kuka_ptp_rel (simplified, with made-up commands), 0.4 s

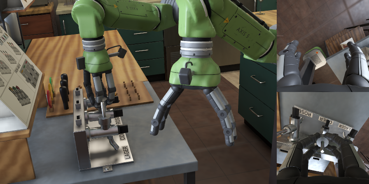R joints -26 34 24 47 131 133 46, 586 44 127, 0 0 -100, -35 94 0, 11, tips 19 -14 147, 18 13 147, -18 13 147, -18 -12 147. L joints 21 -25 63 86 108 153 -122, 422 360 168, 11 16 -98, 84 -54 0, 126, tips 18 74 147, 18 -74 147, -18 -74 147, -18 74 147. Torso joints 809. Base. Camera 607 924 501, -13 -92 -38, -98 17 -7

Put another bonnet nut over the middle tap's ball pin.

R: PTP_REL {A1 0.05, A2 1.79, A3 -5.71, A4 5.47, A5 -1.51, A6 2.36, A7 45.22}
R: GRIP(0.0)
R: SET_index({index_x 0.0, index_y -1.1, index_z -0.9})
R: SET_middle({middle_x 0.0, middle_y -1.4, middle_z -0.9})
R: SET_ring({ring_x 0.0, ring_y 0.1, ring_z -1.0})
L: PTP_REL {A1 0.03, A2 -0.09, A3 0.03, A4 0.09, A5 0.01, A6 0.01, A7 -0.03}
